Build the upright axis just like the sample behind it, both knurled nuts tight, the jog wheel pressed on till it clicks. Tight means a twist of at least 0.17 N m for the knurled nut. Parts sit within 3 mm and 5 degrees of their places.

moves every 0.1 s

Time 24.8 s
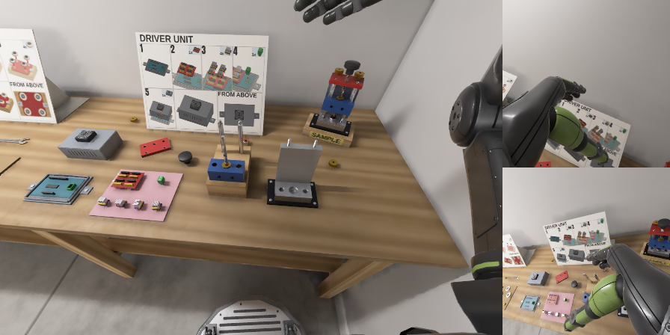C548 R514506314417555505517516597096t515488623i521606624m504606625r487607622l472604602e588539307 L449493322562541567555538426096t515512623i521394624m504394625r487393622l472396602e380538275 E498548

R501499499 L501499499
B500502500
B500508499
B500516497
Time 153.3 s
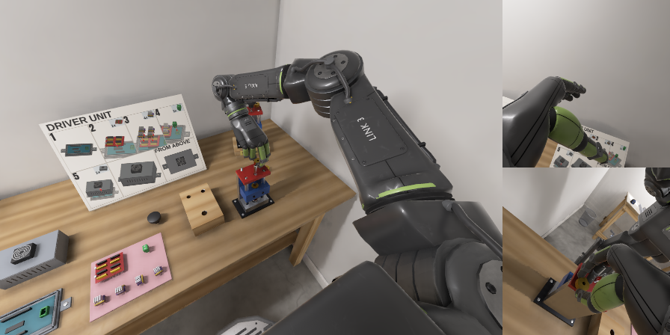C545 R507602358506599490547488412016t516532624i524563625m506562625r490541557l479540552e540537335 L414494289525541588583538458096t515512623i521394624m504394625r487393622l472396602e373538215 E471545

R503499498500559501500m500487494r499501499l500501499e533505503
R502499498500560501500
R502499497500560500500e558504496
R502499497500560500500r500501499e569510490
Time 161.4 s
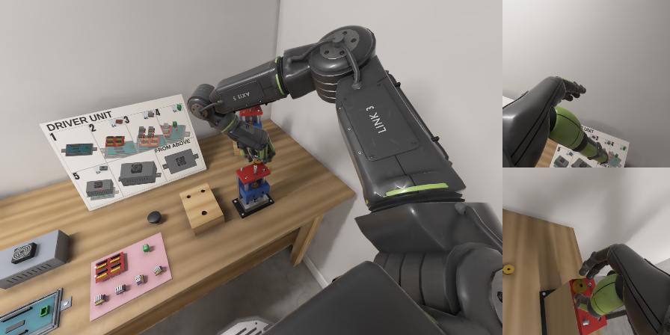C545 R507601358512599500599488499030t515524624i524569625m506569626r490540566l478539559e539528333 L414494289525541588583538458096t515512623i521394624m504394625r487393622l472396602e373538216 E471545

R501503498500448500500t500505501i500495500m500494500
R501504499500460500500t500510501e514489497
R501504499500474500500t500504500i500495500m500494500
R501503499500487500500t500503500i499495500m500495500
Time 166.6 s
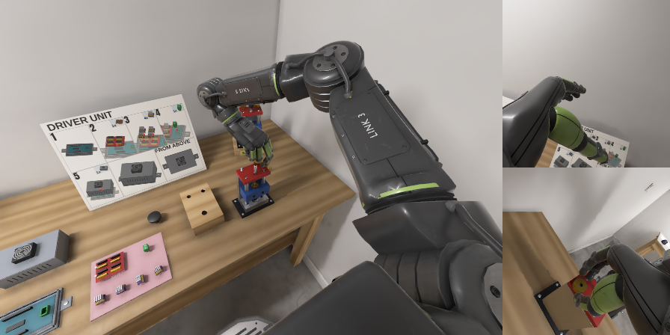C545 R507601358511599495590488457029t515525624i524569625m506569625r490540566l478540559e538533335 L414494289525541588583538458096t515512623i521394624m504394625r487393622l472396602e373538216 E471545

R501504500501444500500
R501503499500458500500
R502501499500481500500t500501500m500499500
Rt499500500i500491500m500495500
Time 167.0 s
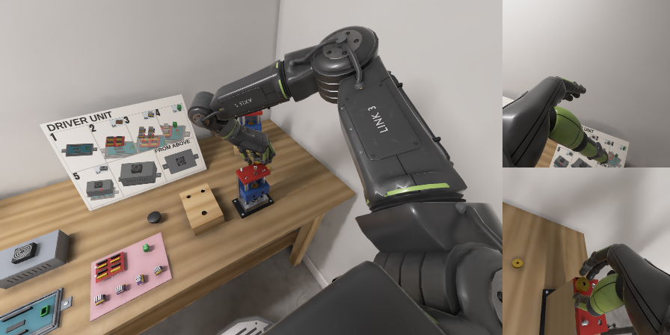C545 R507603358512599501599488505030t517524624i524569625m506569625r490540566l478540559e540528333 L414494289525541588583538458096t515512623i521394624m504394625r487393622l472396602e372539216 E471545

hold
R501500499i500496500m500495500
Ri500498500m500495500
Rt499502500m500499500
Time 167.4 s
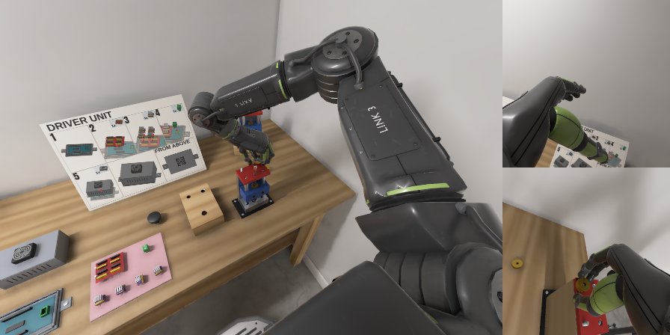C545 R507603358512599500599488504024t517524625i524563626m506563626r490540566l478540559e540528333 L414494289525541588583538458096t515512623i521394624m504394625r487393622l472396602e372539216 E471545

Rt499512498i499494499m500496498r500500498l501500499
Rt501525493i498487496m500490495r500500497l501500498
Rt502536486i496481493m499484492l501500497
Rt502531486i496482493m500484493r500500497
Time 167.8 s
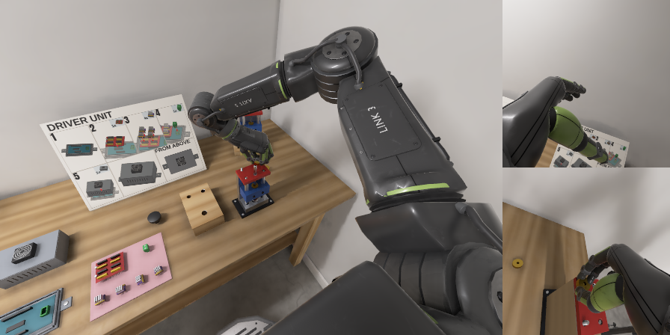C545 R507603358512599501599488504009t518535622i523558625m505559624r490540563l479540557e540528333 L414494289525541588583538458096t515512623i521394624m504394625r487393622l472396602e373539216 E471545

Ri497482493m499484493r500500497l500500498
Rt501526488l500500498
Rt500525489i496484493r500500497l500500498
Rt499522491i495487494m501488494l500501498
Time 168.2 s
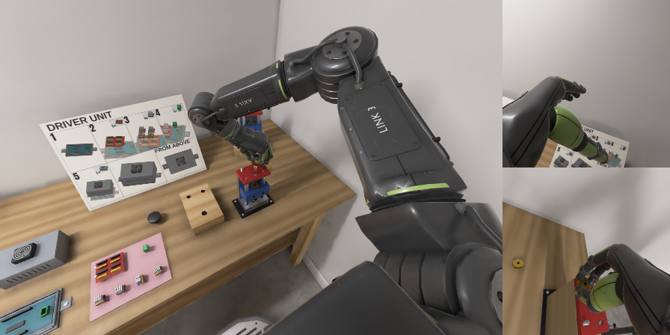C545 R507603358512599501599488504007t519536623i525557625m503558624r490540560l479540554e540528333 L414494289525541588583538458096t515512623i521394624m504394625r487393622l472396602e373538216 E471545

Rt498517494i496490496m502491496r500501497l500501498
Rt497511496i498492497m502494497r500501497l500501498
Rt498511497i498495498m502494498l500501498
Rt498509497i498493498r500501498
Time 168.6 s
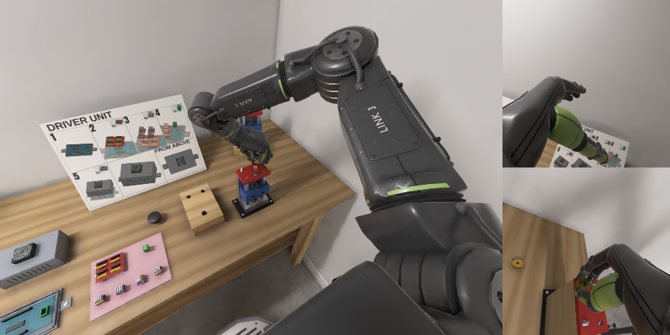C545 R507603358512599501599488504009t518534623i524558625m506558625r490541557l478541552e540528333 L414494289525541588583538458096t515512623i521394624m504394625r487393622l472396602e373538216 E471545

Rt498508498m501495499l500501499
Rt498507498i498493498r500502499
R501500499500505500500t498506498i498494498m500496498
R501500499500512500500t498506499i499494499m500496499
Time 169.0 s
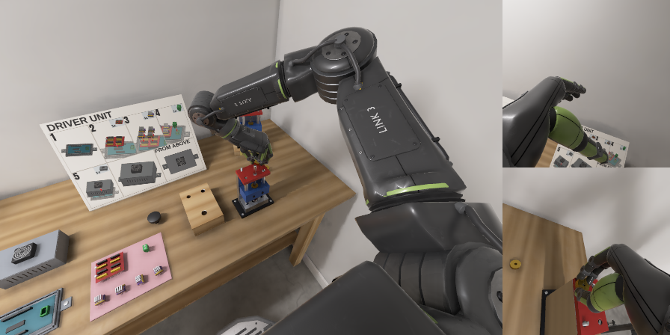C545 R507603358512599500599488499010t517533624i524558625m506558625r490543555l478542551e540528333 L414494289525541588583538458096t515512623i521394624m504394625r487393622l472396602e372539216 E471545

R501500499500517500500t498505499i499495499m500497499r500500501
R501500499500519500500t500506499l501499501
R501501498500519500500t501505499r500499502
R500501497500519500500t502504499i499496499m500496498r500499502l500499502
